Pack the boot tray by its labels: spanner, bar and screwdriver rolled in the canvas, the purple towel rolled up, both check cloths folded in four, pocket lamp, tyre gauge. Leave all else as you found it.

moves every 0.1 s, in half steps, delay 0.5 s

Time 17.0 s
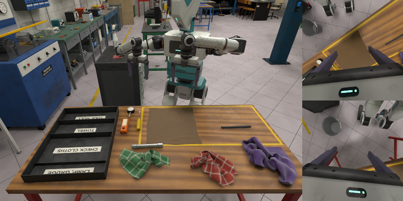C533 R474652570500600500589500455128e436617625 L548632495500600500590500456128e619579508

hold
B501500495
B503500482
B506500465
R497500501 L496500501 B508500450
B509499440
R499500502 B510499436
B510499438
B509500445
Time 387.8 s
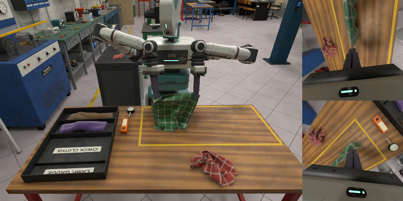C533 R504634464510596474438526574002e431557513 L556635462500596473502527596002e629587493

R499522534508498501500 L501522534513500500500
R502522532508500501500 L500522532511500499500
R502522530509500499500 L500522532510500501500
R502522532511498499500 L499520534510500501500
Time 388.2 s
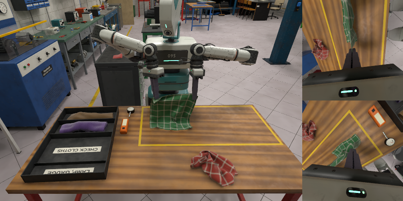C533 R504639472510598481437521575002e429559513 L556641470500598480502520598002e631589493

R502520532510498501500 L500520532511500499500
R502520532508500501500 L500520532511500499500
R500520532508500501500 L500520532511500499500
R499518529508500501500 L500518532511500499500
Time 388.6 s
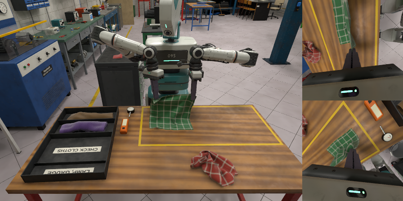C533 R505645480511599488437516576002e429560513 L556646478500599489502511599002e631592493

R499516529509498499500 L501518530511500499500
R500514525509498499500e499502497 L499516527510500501500
R499514521506500500500 L501514523508500501500
R501510517506500500500 L503510518506500500500
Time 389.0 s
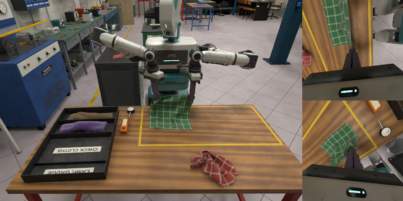C533 R505649486511599494436511576002e429562511 L556650485500600496502504600002e632594493

R499506515506500500500 L500508513506500500500
R499502508 L500504506
L501500503503500499500
hold
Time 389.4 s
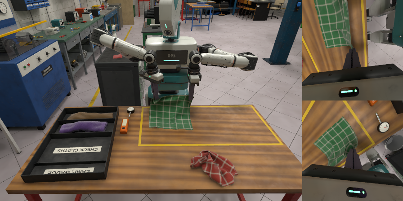C533 R505653493511599501436507576002e428563511 L556654492500600504502496600002e632597493

hold
R501502498 L499502497
R498508499 L497506497504502501500
R496514501 L496510494508504501500
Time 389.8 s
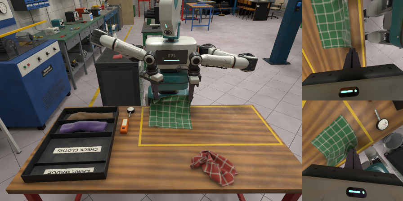C533 R505654495511599504436504576002e428564510 L556656494500600508502492600002e632598493

R495518503500498500500 L495512490509504499500
R493522502 L494516487509504499500
R493524502502498501500 L494516485511504499500
R491522501 L495516484511504499500
R493516496 L494512481511504499500
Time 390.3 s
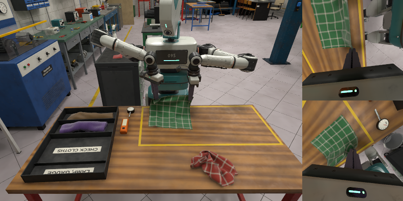C533 R505655495511599504436504576002e428564510 L556656494500600509503491600002e632599492

R494512492502500501500 L492510478511504499500
R494512485504500501500 L494510475511504499500
R496512480504500501500 L497510472513504500500
R496510475504500501500 L495510471513504500500
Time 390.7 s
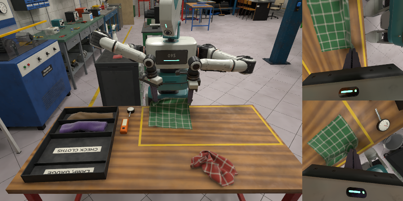C533 R503659496511599505435504576002e428566509 L555659491501599517506483598002e629601491

R494510473 L495510471511504497500
R496510473503500499500 L497510472511504497500e472500489
R496510475504500499500 L495510471511502499500e474490489
R496510475 L496512469511502499500e472486489
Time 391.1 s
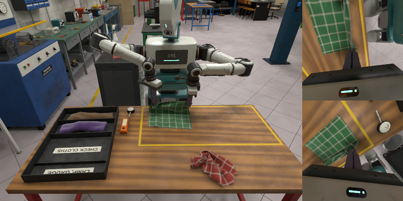C533 R502662494511599506434502575002e427568507 L553662487502597524508476597002e625604489

R497512476502498501500 L497514472511502497500e468496489
R496514475504498501500 L497514472511502497500e467504491
R496514473504500501500 L498516470511502499500e465502490
R498516474504500499500 L498516468511502499500e460494489
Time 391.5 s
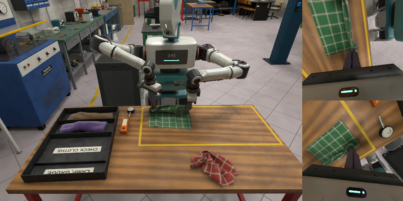C533 R501665488511599509434500575002e428571505 L552664480504594535511465593002e619605486

R497516476 L499518470509504499500
R497512476502500501500 L499516472509504499500
R499512478502500501500 L497518476509502497500e455506496
R498516480 L499520478509500497500e453500495
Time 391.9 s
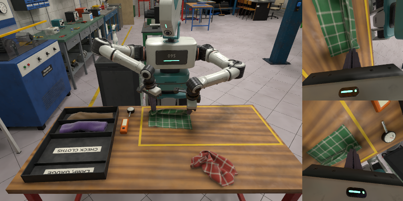C533 R500667483510599512434498575002e429574503 L552667474506590544512456589002e612604484

R497516482 L496520480507500498500e455506496
R499516485502500501500e509508491 L498520480506500500500
R500514487e510502489 L499518483506500500500
R499514489e507506492 L500518487507500498500
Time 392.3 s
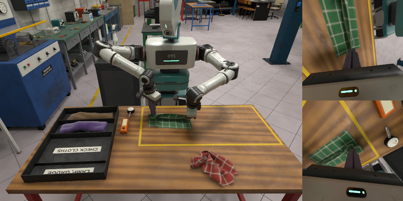C533 R500671477511598515434496575002e431577500 L551670467508586551513449585002e603605482

R498512493e504508495 L501514492
R499506496500500500500e503504499 L499506496503500499500
Re503500499
hold
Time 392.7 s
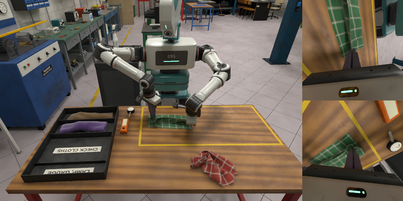C533 R500674474511598516434495575002e433580498 L551674463509582556513443581002e593607481

hold
hold
hold
R501502498502500501514 L501498503500502500514
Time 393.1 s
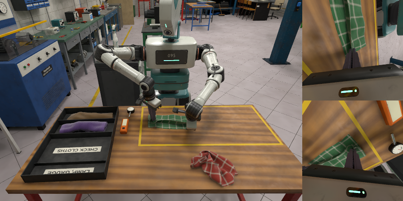C533 R500677471510598517434494575002e434581497 L550677461509580560512440579002e586610482

R499502496503500499512 L503496503500502500512
R500502494 L501496503
R498502493500502500515 L499496502500500500516
R500498494500500500500 L499494497498500499500
R503490492497496501506 L499494491496500501520
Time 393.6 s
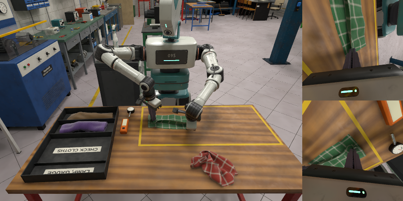C533 R500677471510598517434494575002e434581497 L550677461509580560512440579002e586610482

R503482492 L497494484493500502500
R502478494497494503503 L497494478489500503512
R500478494495492503500 L496492475487500502500
R499480496495492503508 L497490476487500502500
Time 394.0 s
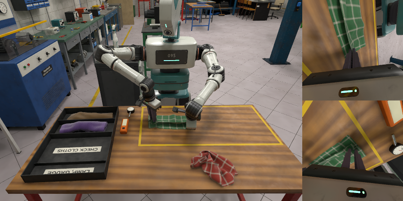C533 R500677470511598518434494575014e434582496 L551677461510580559513440579002e587609482

R501482498497492501500 L499488478485498506500
R504484499497488501507 L503486480484496511500
R508486501496486501500 L509480480480494515500
R511486504496484501508 L511476480478494516504
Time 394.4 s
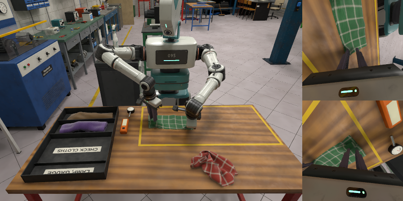C533 R500674469509598516432494573022e435580497 L550675458509583555514444582026e587607481

R511486504496480501500 L513474481478496516500
R513486504496478501507 L515474482480496516506
R516486503496478501500 L517472480483496520500
R518486502496478501508 L520470477486496523507
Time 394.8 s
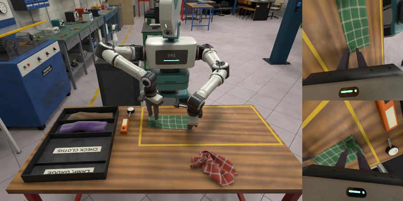C533 R500670468507599514427496568037e436578497 L550673453505589545515455588026e594603481

R520488503496476501500 L525466475487498525500
R520490504496476501508 L532466473487498525500
R518488504494476500500 L537466470487498525500
R516488503494476500507 L539466471489498526504
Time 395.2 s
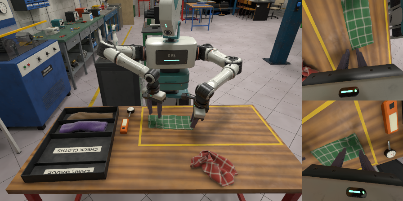C533 R503666469505599511417498556052e438576497 L553667449492595529516472595026e610598484

R516490503496476501500 L541466473489498526500
R516490501496478501508 L541468473488498523500
R516492501496480501500 L534472475489498521500
R512494502496482501507 L529476476489498521503
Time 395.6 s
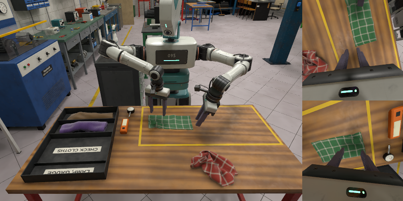C533 R507664470502600508409499541068e441575496 L558660443474595518517486597033e625597489

R508496501496482501500 L523480480491498520500
R508494503496486501500 L519484487493500515500
R504496501498492499500 L508492494495500509500
hold
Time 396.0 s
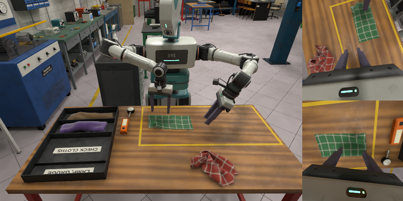C533 R511661470501600504403500524083e443573495 L567652437456589509518498598037e636599495

R500500500500500500500
R500500500
R502502501
R509510499e512498496
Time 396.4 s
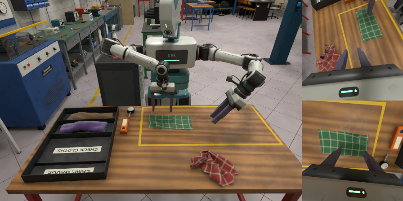C533 R513660471500600501401500511090e445572495 L573648433444583503516508598040e641601499

R518520497500498500500e522502491
R528528497500496500500
R531536496500496500500
R528538497498496499500
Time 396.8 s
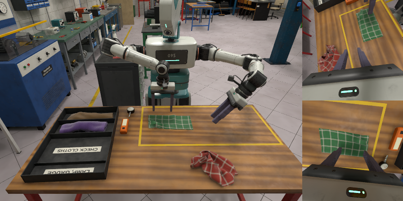C533 R514660471500600501400500509090e445572495 L573647433443582502516509598040e642601500

R524538497
R518536497
R513532498
R511530499
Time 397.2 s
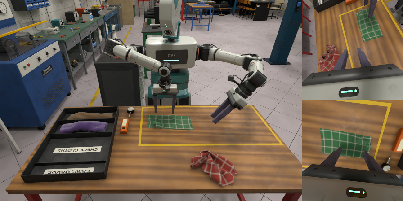C533 R517664471500600501400500508090e449573493 L573647433443582502516509598040e642601500

R508530501
R504526499
R503518499500500500500
hold
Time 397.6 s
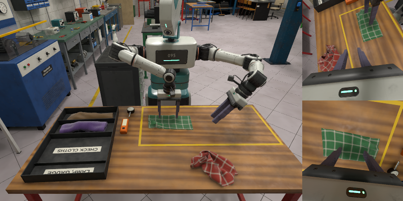C533 R522671470500600500400500506090e455578490 L573647433443582502516509598040e642601500

hold
R500500500
hold
hold
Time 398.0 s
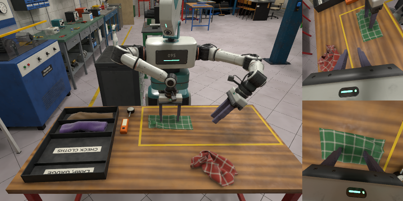C533 R524678470500600500400500506090e458581488 L573647433443582502516509598040e642601500

R500502500
R500504500
R500506500
R500506500500500500492
R500508500
hold
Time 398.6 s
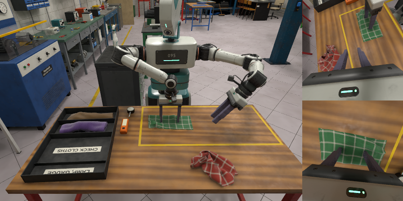C533 R525680470500600500400500506090e458582488 L573647433443582502516509598040e642601500

R500506500
hold
hold
R497504501500500500491
hold
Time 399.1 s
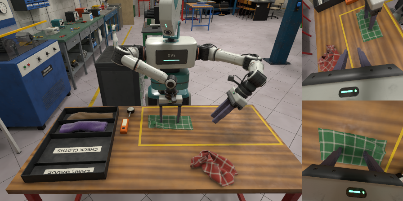C533 R525680470500600500400500506090e458582488 L573647433443582502516509598040e642601500

R497506501
hold
R499506502502500501493
hold
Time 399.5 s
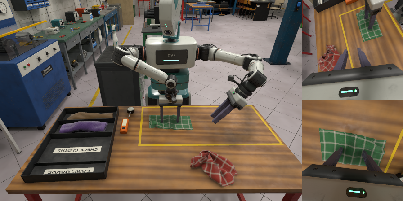C533 R525680470500600500400500506082e458582488 L573647433443582502516509598040e642601500

R500506500500500500491
hold
hold
hold
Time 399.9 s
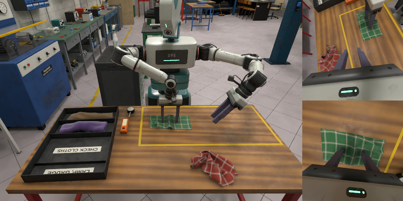C533 R525680470500600500400500506073e458582488 L573647433443582502516509598040e642601500

R497506501502500501492
hold
hold
hold
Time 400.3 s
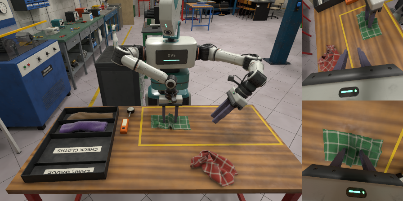C533 R525680470500600500400500506057e458582488 L573647433443582502516509598040e642601500

R497504501500500500492
R497506501
hold
hold
R500506500499500502492
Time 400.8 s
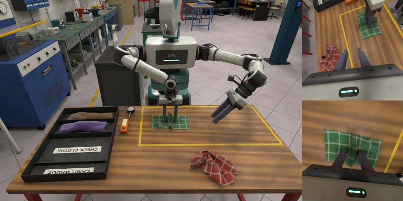C533 R525680470500600501400500506049e458582488 L573647433443582502516509598040e642601500

hold
hold
hold
R497506501502500501492
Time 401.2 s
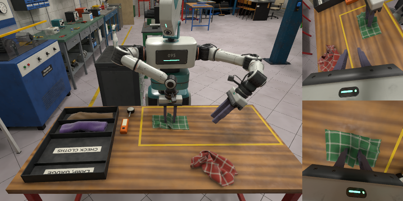C533 R525680470501600500400501506041e458582488 L573647433443582502516509598040e642601500

hold
R497506501500500500492
hold
R497506501500500500491
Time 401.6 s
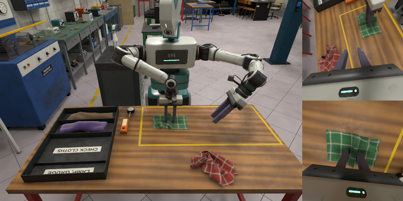C533 R525680470500600500400500506033e458582488 L573647433443582502516509598040e642601500

R497506501502500501491
R500506500502500501495
R500506500500500500495
R499506502
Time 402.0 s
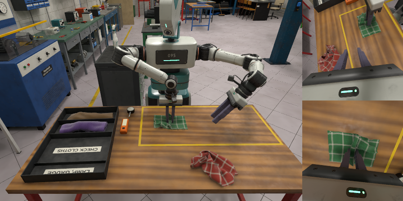C533 R525680470500600500400500506018e458582488 L573647433443582502516509598040e642601500

hold
hold
R499504502501500503490
hold
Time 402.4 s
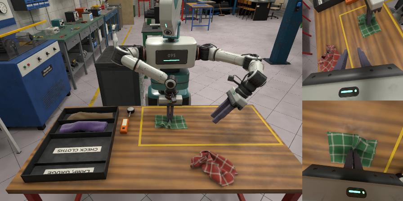C533 R525680469500600500400500506004e458582488 L573647433443582502516509598040e642601500

hold
hold
R500494500
R499488502
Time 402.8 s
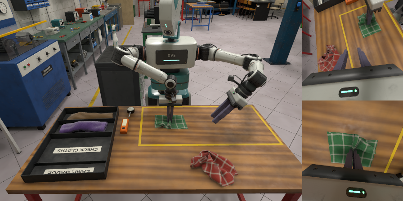C533 R525680469500600500400500506004e458582488 L573647433443582502516509598040e642601500

R499480502501500498500
R500472500
R500464500
R500460500500498500500
R500458500
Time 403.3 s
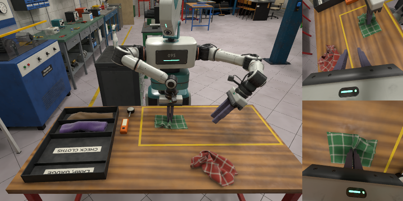C533 R525679470500600500400499506004e458582488 L573647433443582502516509598040e642601500

R500456500
R500454500
R503456499
R501458498
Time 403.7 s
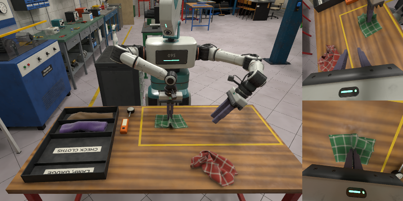C533 R525675470501600501400500506004e457579489 L573647433443582502516509598040e642601500

R498460499
R496458499
R495456496
R490454492
